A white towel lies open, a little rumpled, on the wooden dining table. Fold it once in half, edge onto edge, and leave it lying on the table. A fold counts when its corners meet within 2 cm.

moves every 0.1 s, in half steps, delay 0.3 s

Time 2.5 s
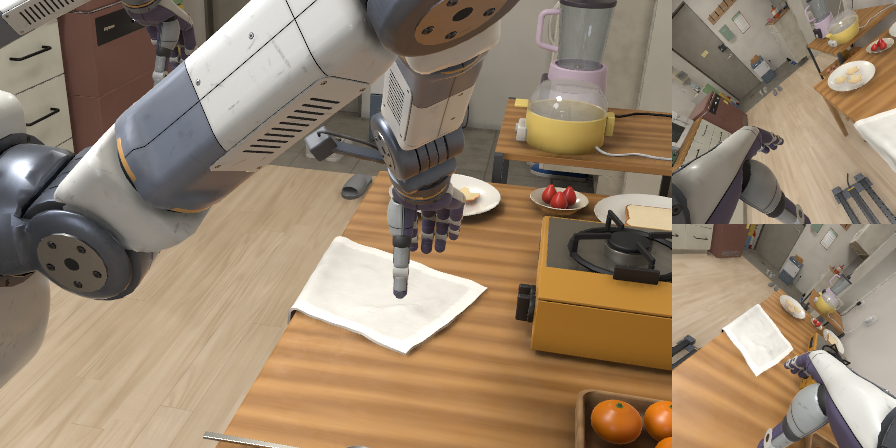C525 R525612462500600500525500597096t515488623i521606624m504606625r487607622l472604602e516514373 L443581552500600500475500403096t515512623i521394624m504394625r487393622l472396602e362568511

hold
B502500497
B505500489
B511500478
B517500467
B523501456
B528502446
B532503439
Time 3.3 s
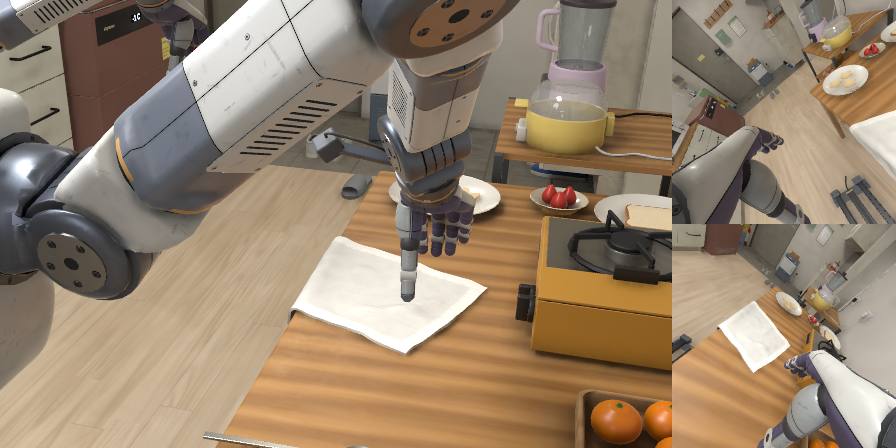C525 R529611459500600500530500596096t515488623i521606624m504606625r487607622l472604602e515514371 L450581553500600500471500404096t515512623i521394624m504394625r487393622l472396602e367568514

B535505433
B538507428
B540509424
B541512421
B540515420
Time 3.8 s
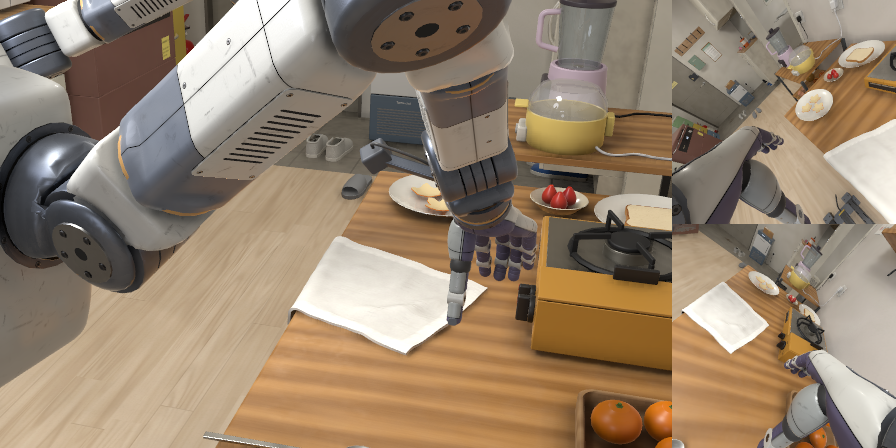C525 R543612445500600500550500587096t515488623i521606624m504606625r487607622l472604602e511514363 L487581554500600500450500413096t515512623i521394624m504394625r487393622l472396602e395567533

B538517422
B535518426
B532519431
B528519437
B524518443
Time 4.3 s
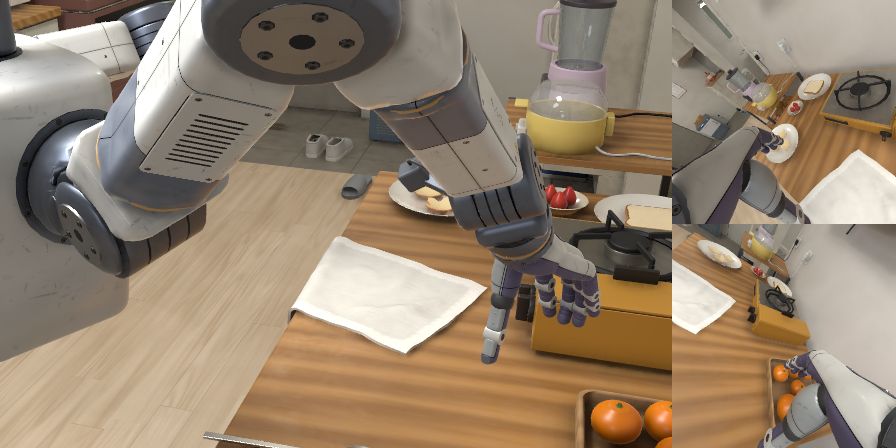C525 R552612425500600500573500568096t515488623i521606624m504606625r487607622l472604602e498514355 L530582545500600500427500432096t515512623i521394624m504394625r487393622l472396602e436567552

B519516451
B514513461
B510509472
B506506484
B502503494
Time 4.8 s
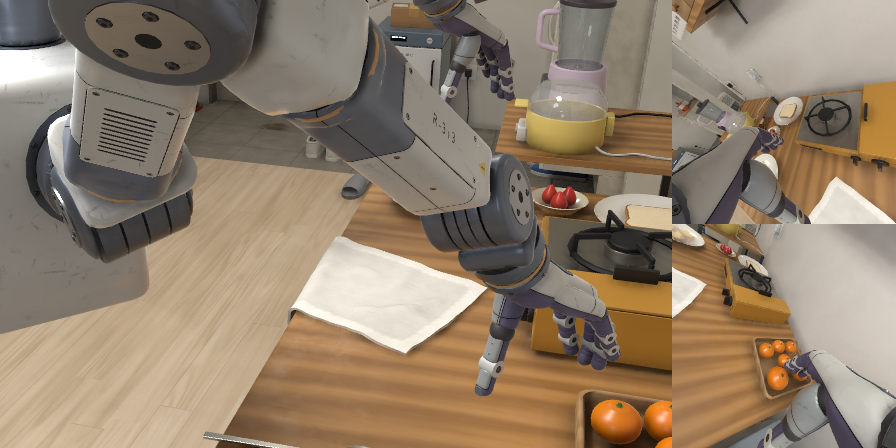C525 R550612410500600500586500551096t515488623i521606624m504606625r487607622l472604602e482514354 L555582533500600500414500449096t515512623i521394624m504394625r487393622l472396602e467567559

hold
hold
hold
hold
hold
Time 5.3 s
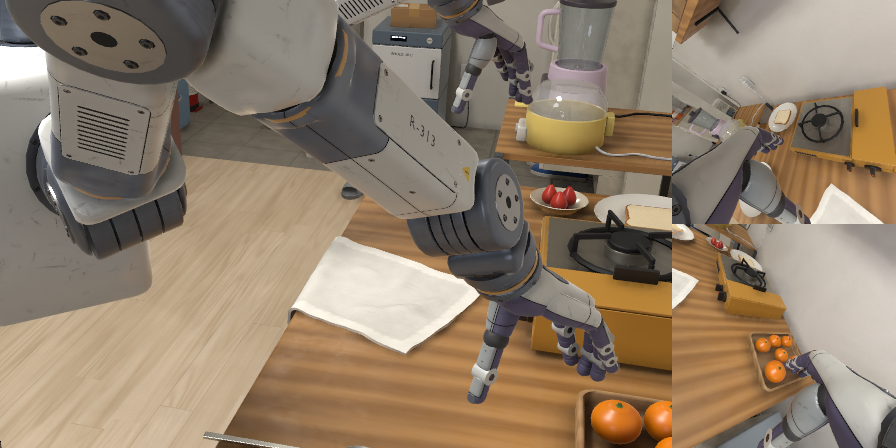C525 R549612408500600500588500547096t515488623i521606624m504606625r487607622l472604602e477514354 L558581530500600500412500452096t515512623i521394624m504394625r487393622l472396602e474568560

hold
hold
hold
Re497516484
Re492540464
Re490558450
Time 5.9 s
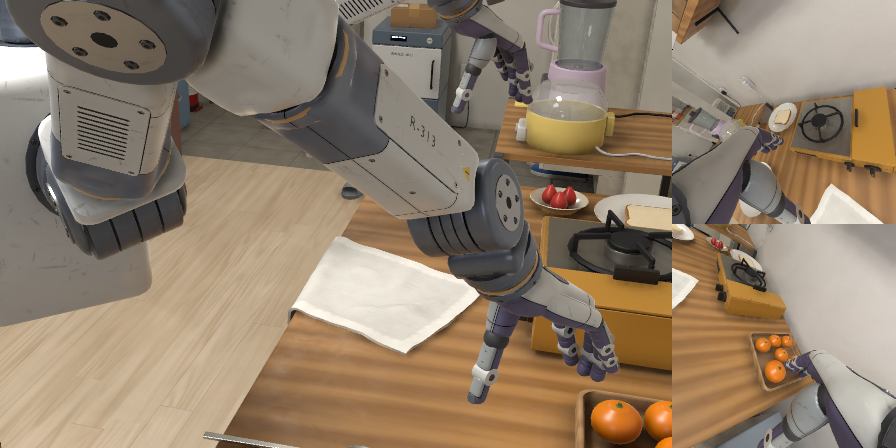C525 R549612408500600500588500547096t515488623i521606624m504606625r487607622l472604602e477514354 L558581529500600500412500452096t515512623i521394624m504394625r487393622l472396602e474568560

Re491564451
Re492566455
Re492564460
Re495564465
Re497562470
